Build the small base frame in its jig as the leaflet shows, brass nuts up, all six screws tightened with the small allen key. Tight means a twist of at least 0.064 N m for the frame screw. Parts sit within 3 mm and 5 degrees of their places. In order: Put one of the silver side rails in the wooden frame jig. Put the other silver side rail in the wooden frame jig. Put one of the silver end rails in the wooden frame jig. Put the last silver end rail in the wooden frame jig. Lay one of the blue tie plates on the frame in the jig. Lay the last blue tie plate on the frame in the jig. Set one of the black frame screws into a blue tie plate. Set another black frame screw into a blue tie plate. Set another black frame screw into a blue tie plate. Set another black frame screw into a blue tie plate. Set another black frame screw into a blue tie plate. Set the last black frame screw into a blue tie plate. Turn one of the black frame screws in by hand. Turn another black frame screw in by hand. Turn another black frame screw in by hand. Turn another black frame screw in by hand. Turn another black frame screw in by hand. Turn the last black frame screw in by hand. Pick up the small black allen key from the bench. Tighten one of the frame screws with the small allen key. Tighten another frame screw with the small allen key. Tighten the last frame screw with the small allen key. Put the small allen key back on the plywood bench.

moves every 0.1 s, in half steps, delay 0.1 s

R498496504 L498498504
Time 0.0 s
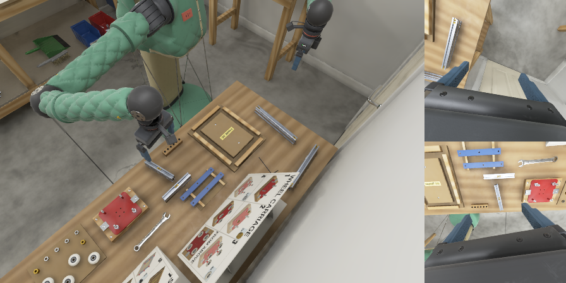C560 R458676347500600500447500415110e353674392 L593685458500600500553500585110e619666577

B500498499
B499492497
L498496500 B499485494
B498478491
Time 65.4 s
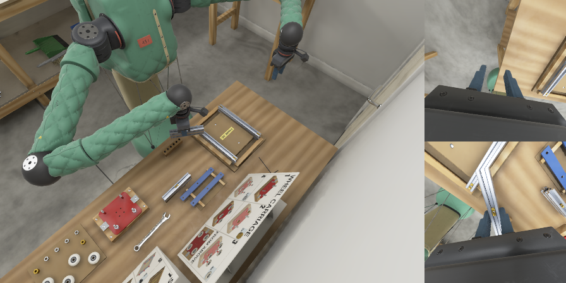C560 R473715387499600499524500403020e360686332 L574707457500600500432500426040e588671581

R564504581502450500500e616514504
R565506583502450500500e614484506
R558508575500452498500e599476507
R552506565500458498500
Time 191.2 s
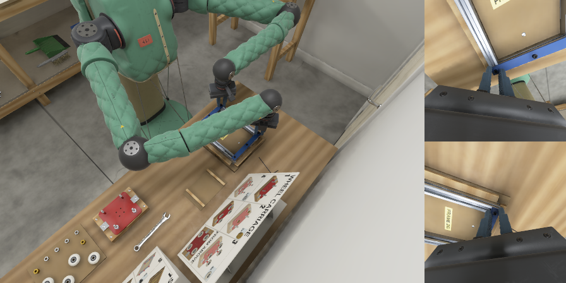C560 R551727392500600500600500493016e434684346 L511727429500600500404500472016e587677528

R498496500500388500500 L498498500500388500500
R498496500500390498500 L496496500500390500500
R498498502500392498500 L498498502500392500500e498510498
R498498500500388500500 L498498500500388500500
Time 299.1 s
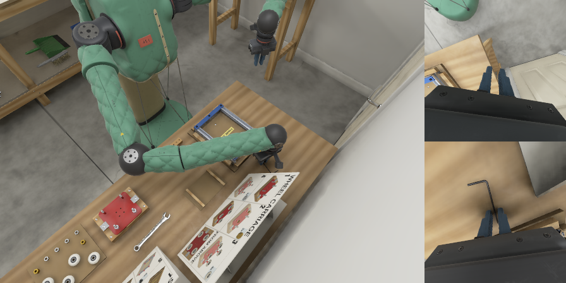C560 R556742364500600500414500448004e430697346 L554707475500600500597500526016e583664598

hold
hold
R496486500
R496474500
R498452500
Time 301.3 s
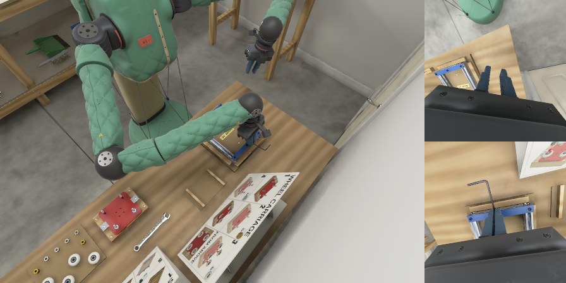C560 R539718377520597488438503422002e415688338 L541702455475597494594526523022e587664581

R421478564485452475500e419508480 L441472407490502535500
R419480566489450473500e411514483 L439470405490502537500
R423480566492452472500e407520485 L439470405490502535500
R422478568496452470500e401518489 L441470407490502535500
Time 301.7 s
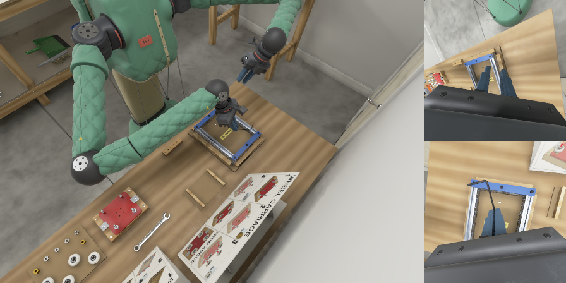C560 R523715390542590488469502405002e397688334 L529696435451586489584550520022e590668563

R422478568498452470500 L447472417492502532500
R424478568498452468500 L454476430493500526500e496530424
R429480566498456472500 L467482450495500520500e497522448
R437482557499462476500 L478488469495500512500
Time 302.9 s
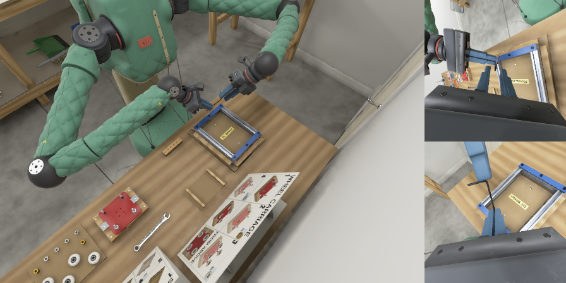C560 R499708412569570515521500402002e360693333 L510697414431571485569571515022e589678540

L482516499
L488508501
hold
hold
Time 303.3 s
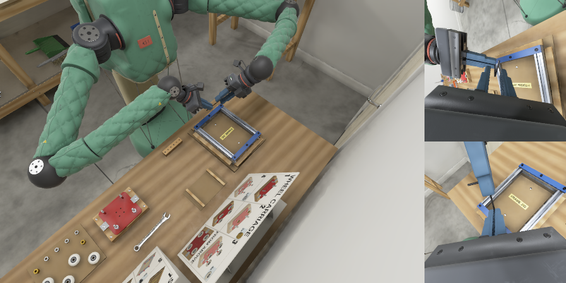C560 R499708412569570515521500402002e360693333 L506701413431571485569571515022e589680538

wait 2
R500498504
R502498506 L502498506
R502498506
hold
R500498504
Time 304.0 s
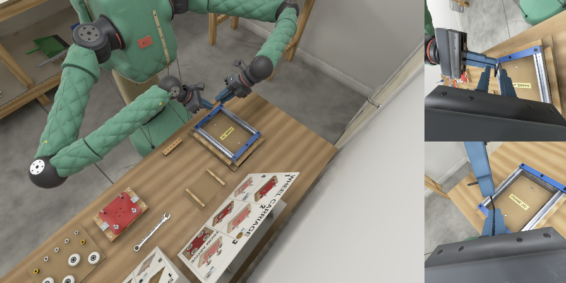C560 R499709412569570515521500402002e361694333 L507701414431571485569571515022e589680539

hold
L500498502500500500478
hold
hold
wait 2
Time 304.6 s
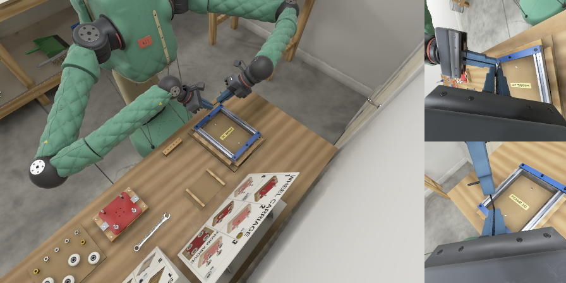C560 R499709412569570515521500402002e361694333 L507701414431571485569571515003e589680539

hold
R500498502500500500520
Re504496502
hold
hold
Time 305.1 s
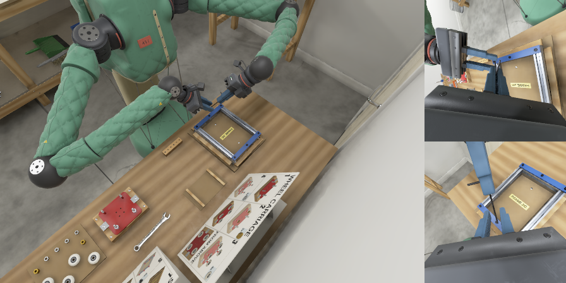C560 R499709412569570515521500402022e361693333 L507701414431571485569571515003e589680539

R498496504
R494490502
R488486499
R480480493 L498496504
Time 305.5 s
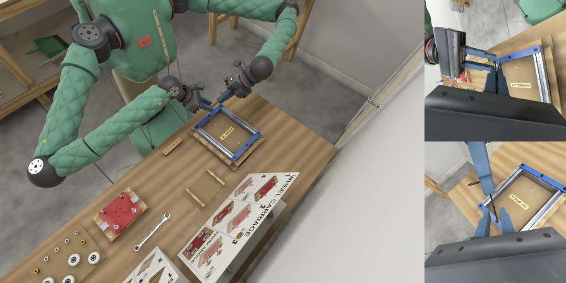C560 R499708412569570515521500402022e360692333 L507701414431571485569571515002e589680539

R473476483 L498496504500496500500
R468476464 L500496502504486498500
R465480442 L502498502508468498500
R462486422 L502498504512442495500e504462538
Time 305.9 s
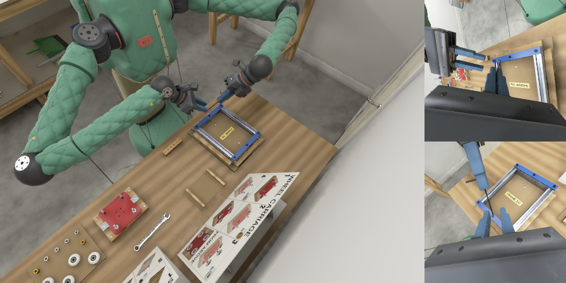C560 R493704406569570515521500402022e352689334 L507701414433572482568570521002e589679540

R464492418 L504498504516426495500
R468494424 L508496506516422495500e502432540
R472496431 L508500506516424495500
R476494435 L510498505516424495500
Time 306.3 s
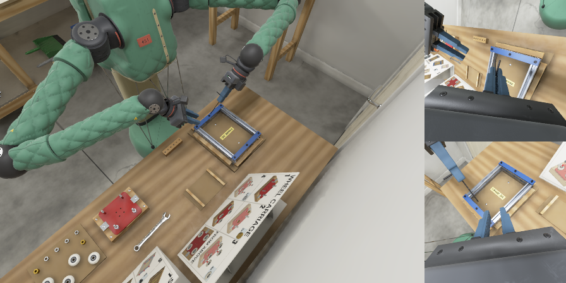C560 R485703389569570516521500402022e332685338 L508701414451577459549563560002e590668549

R477494437 L510498507516426495500
R475498437 L511498509516426495500
R474496435 L511498511516424495500
R472494435 L509498514518422495500
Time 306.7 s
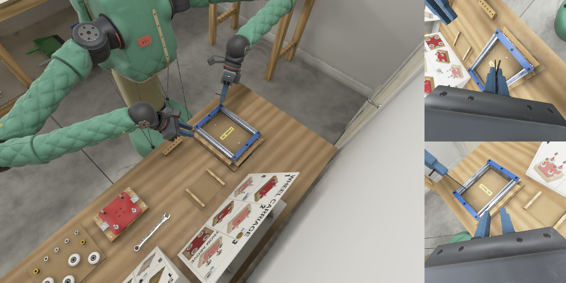C560 R480702375569570516521501402022e321682342 L510701415479584449511554584002e589654550

R472494429e467486514 L511498515518416495500e489460441
R472494429e471486514 L509498518520410495500e486458427
R474494433 L509498522520404497500e479452417
R477494445 L507498524518398503500e475452417
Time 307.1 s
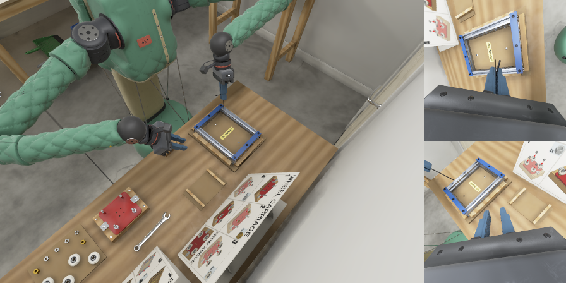C560 R474702360569570516521500402022e312679346 L512701418511590458460543581002e586644540

R484494459 L505498526513392509500e478468427
R491496478 L501500526507390516500e485488443
L501500526499388522500e490502460
L497500524495388524500e497508476
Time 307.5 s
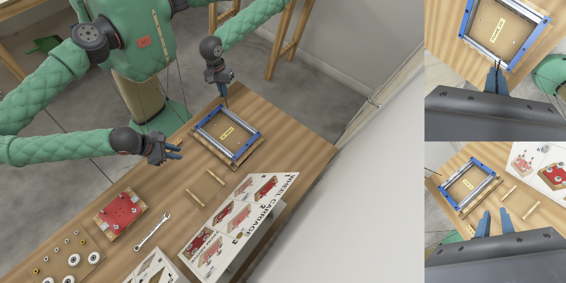C560 R471701352569570516521501402022e308678348 L513702422527594482410532531002e582636527

L495498522493386524500e499510484
L493500520493388524500e502514492
R498496502 L491500521493390524500e504516502
L493500518493394524500e507518512
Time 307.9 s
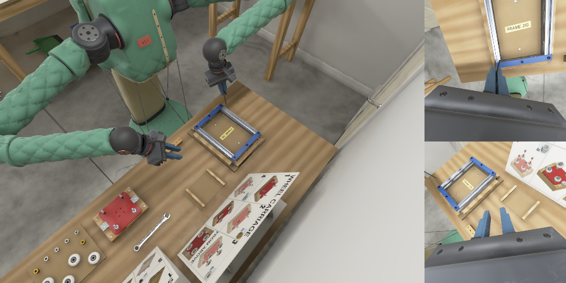C560 R471701352569570515521500402022e308678348 L512702426518598497413515453002e582637525

L493500516493398524500e509518520
L495502514495412520500e511532517
L495504510497434514500e511538509
L496506506499460510500
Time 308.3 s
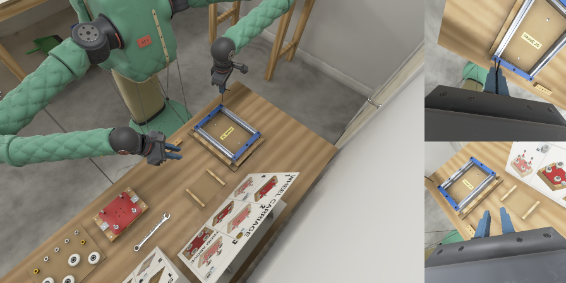C560 R471701352569570515521500402022e307678348 L511703429503600500463502407002e584640530

L498506504498482504500
L498506502500494502500
L498504502
hold
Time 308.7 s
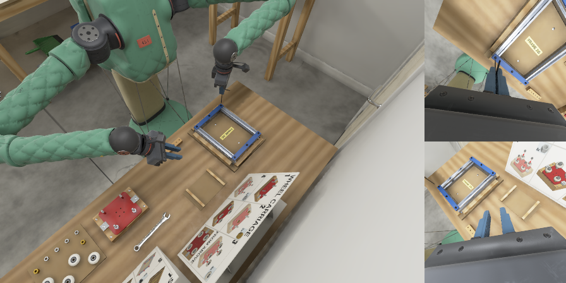C560 R471701352569570515521500402022e307678348 L510705429500600500475500403002e585644531

hold
L500498504
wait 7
L500504502
L500510502
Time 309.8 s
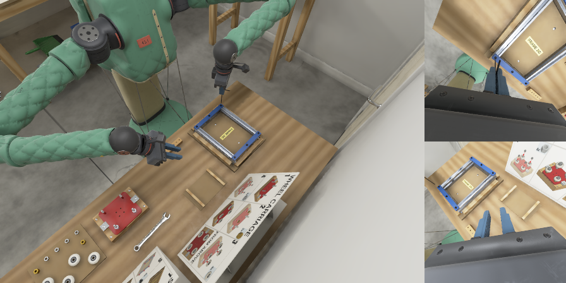C560 R471701352569570515521500402022e307678348 L510705429500600501475500403002e585644531

L500514502
L500512502
L500508502
L500506504
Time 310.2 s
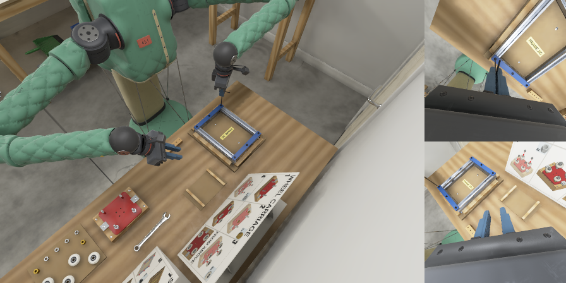C560 R471701352569570515521500402022e307678348 L511708429500600501475500403002e585646531

L500506504
L500506502
hold
hold
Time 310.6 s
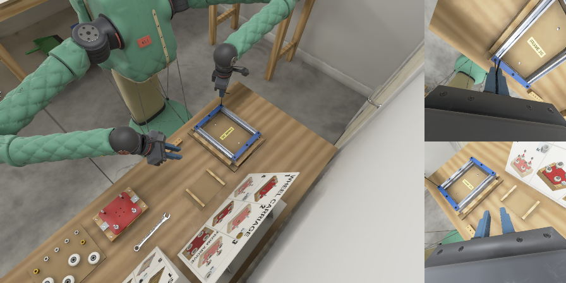C560 R471701352569570515521500402022e307678348 L511709429500600501475500403002e585647530

L500504502498500500500
hold
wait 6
L500498504
L498492504
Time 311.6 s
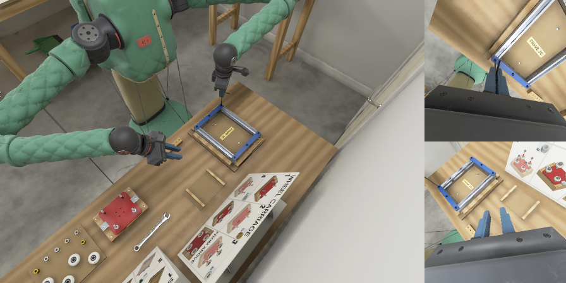C560 R471701352569570515521500402022e308678348 L511709429500600500475500403003e585647531

hold
hold
L500500504
L500502502
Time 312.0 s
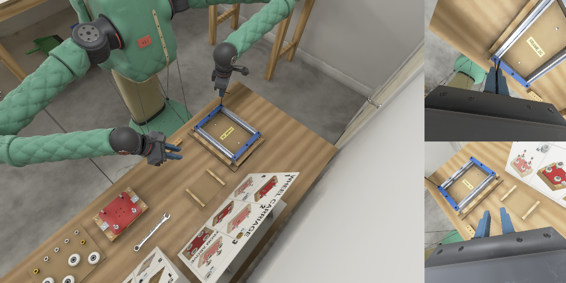C560 R471701352569570515521500402022e307678348 L510709429500600500475500403002e585646531

L500504502
L500504502
hold
hold
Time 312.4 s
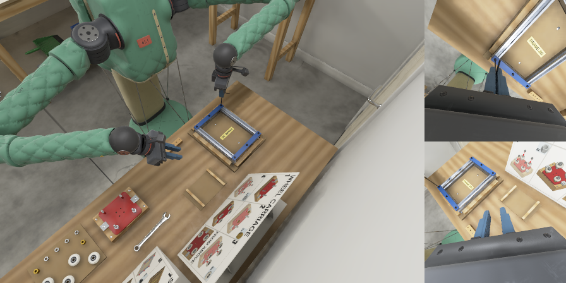C560 R471701352569570515521500402022e307678348 L510710429500600500475500403002e585647531

hold
hold
L500498504500508498500
L500498504500546498500
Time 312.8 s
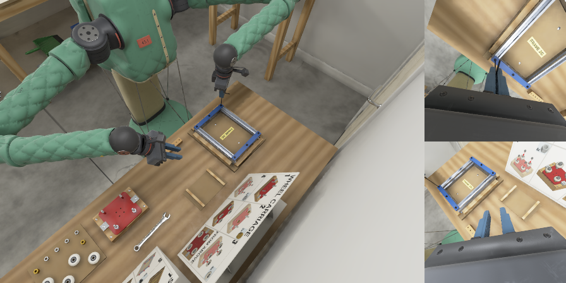C560 R471701352569570515521500402022e307678348 L511710429499600500474500403002e585647531

L500498504500588500500e502516492
L500498504500610500500
L500498504498614500500
L500498504498612500500e502522494
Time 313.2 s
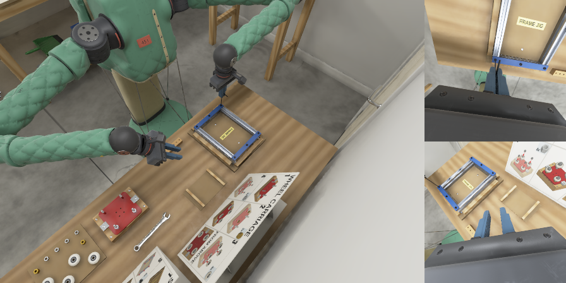C560 R471701352569570515521500402022e307678348 L511710429500600500422500437003e586649530

L500498502500614500500
L500498502500614498500
L500498502500616500500e502520492
L502498504500616500500
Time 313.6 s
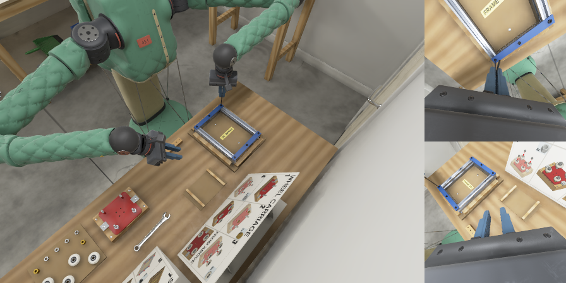C560 R471701352569570515521500402022e307678348 L511710429500600500401500515003e586653530

L502498504500616500500
L502498502500616500500e502522492
L502498502500616500500
L500498502498614498500e500514492
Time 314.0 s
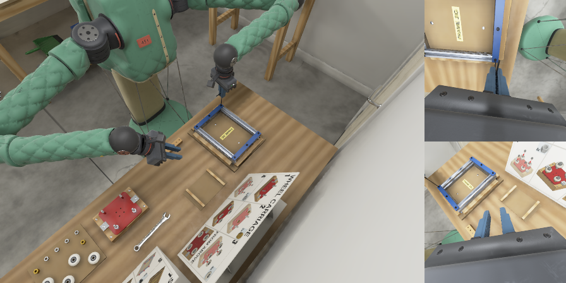C560 R471701352569570515521500402022e307678348 L511710429499600501444499583003e587657530

L500498502498616500500
L502498502500616500500
L500498502500608500500e499518490
L500498502498572500500
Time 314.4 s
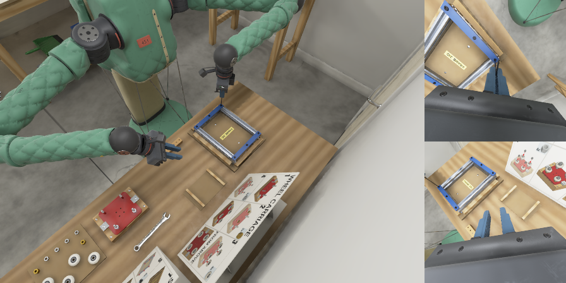C560 R471701352569570515521500402022e308678348 L511710429500600501524499597003e587660530

hold
L500498502498506500500
hold
hold
L500498502500466500500
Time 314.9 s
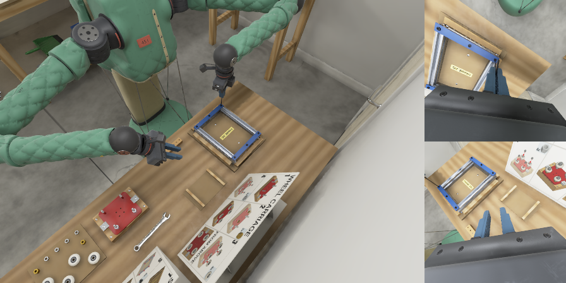C560 R471701352569570515521500402022e307678348 L511710429500600500543500590003e587661529

L500498502500436500500
L500496502498450500500
L500494504
L500490504
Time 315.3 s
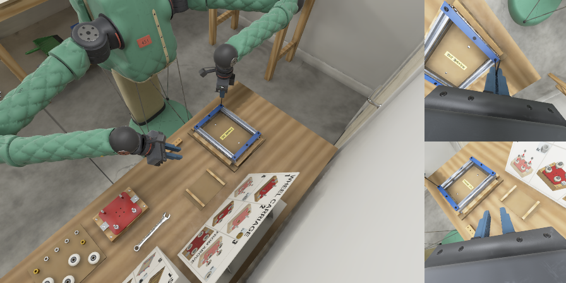C560 R471701352569570515521500402022e307678348 L511710429500600500513500599003e587660529

L500490502
L500492502
L498492502
L498486502500494500500
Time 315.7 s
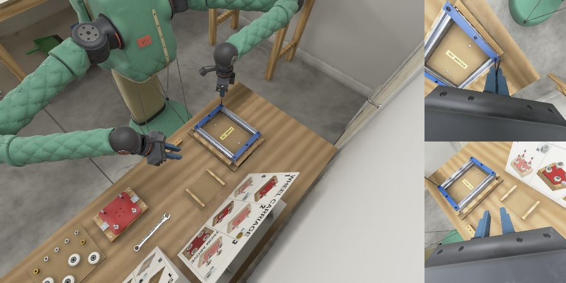C560 R471701352569570515521500402022e307678348 L511708429500600500513500599003e587660530

L496482500500486500500e495484488
L492482494500464500500
L485484487500442500500
L479488481500420500500
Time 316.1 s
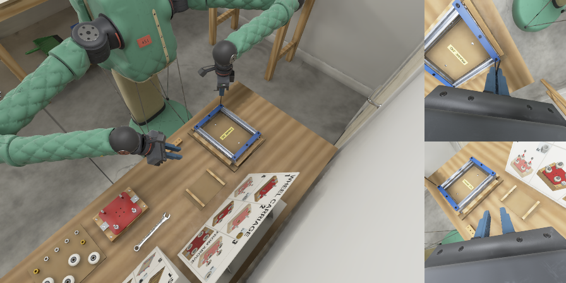C560 R471701352569570515521500402022e307678348 L510706428500600500495500600003e586656528

L475490477500400500500
L473492475500394500500e486478457
L475492475498392500500e484472459
L473492475498390500500
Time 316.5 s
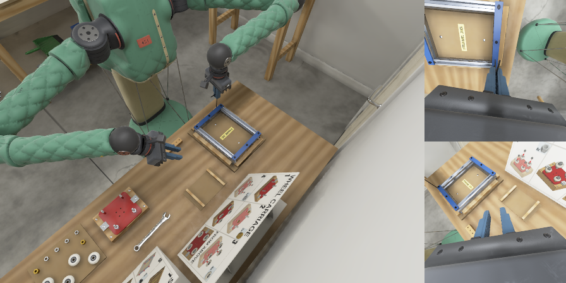C560 R471701352569570515521500402022e307678348 L504704422500600500431500573003e584652521

L473492475498388500500
L475494477500396500500
L477496479500404500500e484480463
L483500485500430500500e486484471
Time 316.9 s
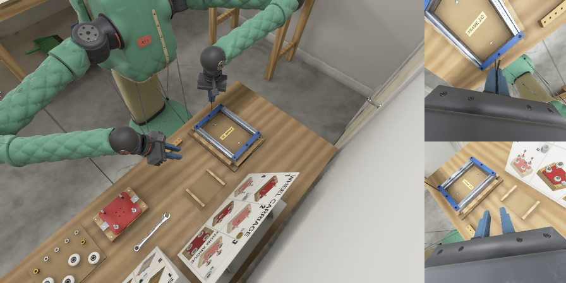C560 R471701352569570515521500402022e307678348 L499703417500600500400500503003e581647514

L489500491500454500500
L494504498500474500500
L496506502
L498506504
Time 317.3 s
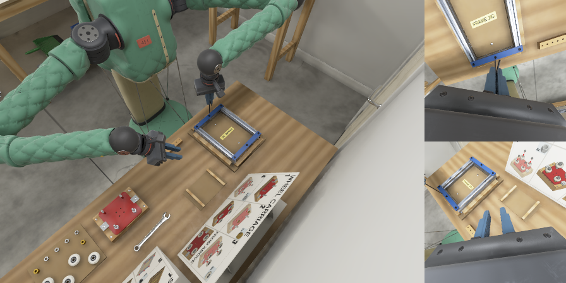C560 R471701352569570515521500402022e308678348 L497704414500600500404500472003e579644510

L500502502
hold
hold
hold
hold
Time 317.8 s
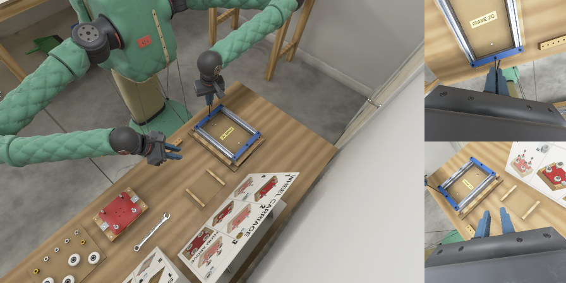C560 R471701352569570515521500402022e307678348 L497705414500600500404500473002e579644510

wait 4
L498504504
L500510502
L500514502
L500512502
L500508504
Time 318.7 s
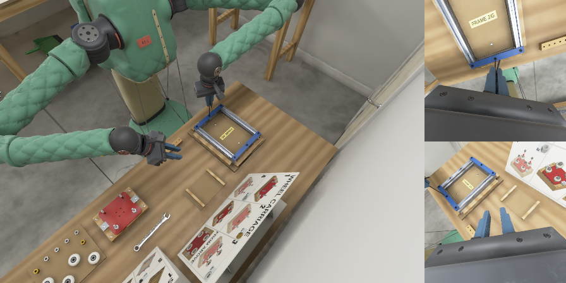C560 R471701352569570515521500402022e308678348 L497707414500600500404500473002e579645510

L500506504
L500504504
L500504502
hold
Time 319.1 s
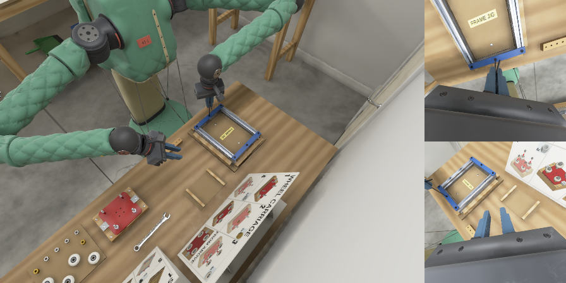C560 R471701352569570515521500402022e308678348 L497709414500600500404500473002e579647510

hold
hold
L500498504498540500500
L500498504498582500500
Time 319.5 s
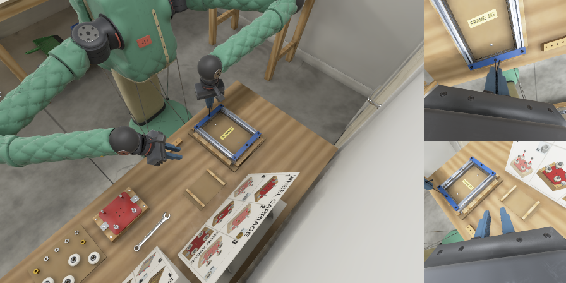C560 R471701352569570515521500402022e308678348 L497710414500600500404500473002e579647510

L500498502500600500500e502522492
L500498502500602500500
L500498502500602500500
L500498502498602500500e500522492
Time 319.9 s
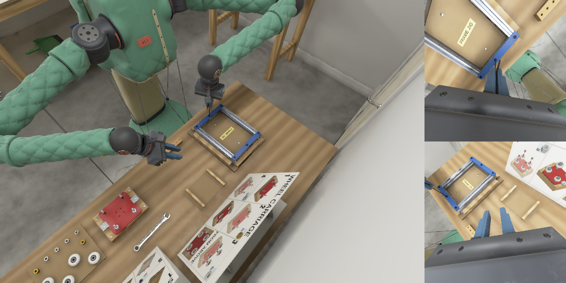C560 R471701352569570515521500402022e308678348 L497710414500600500407500537002e580650509

L500498502500602500500
L500498502500604500500
L500498502500604500500
L500498502498602500500e500518494
